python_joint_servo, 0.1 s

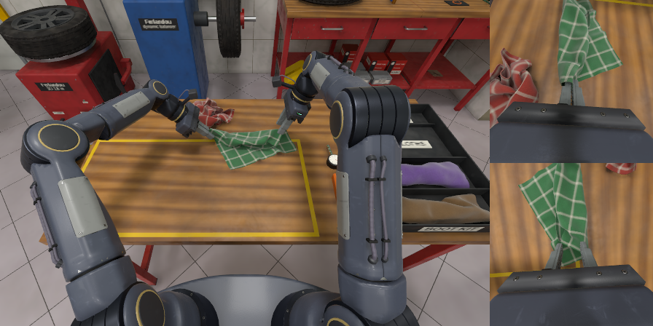R joints -19 53 -31 57 25 75 -97, 620 -121 82, 0 34 -94, 100 0 0, 34. L joints 21 59 35 59 -9 67 -88, 622 123 39, 0 -67 -74, -100 0 0, 2. Torso joints 430. Base. Head 0 52. Camera 49 0 616, 61 0 -79, 0 -100 0
right.servo_j([-0.332, 0.934, -0.540, 0.988, 0.438, 1.316, -1.696])
right.gripper.move(0.034)
left.servo_j([0.372, 1.031, 0.620, 1.037, -0.150, 1.174, -1.532])
left.gripper.move(0.002)
torso.move(0.430)
base.move(0.000, 0.000, 0.000)
head.move(0.001, 0.909)

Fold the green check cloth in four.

right.servo_j([-0.414, 0.909, -0.594, 1.028, 0.432, 1.317, -1.626])
left.servo_j([0.371, 1.031, 0.619, 1.036, -0.150, 1.175, -1.531])
left.gripper.move(0.000)
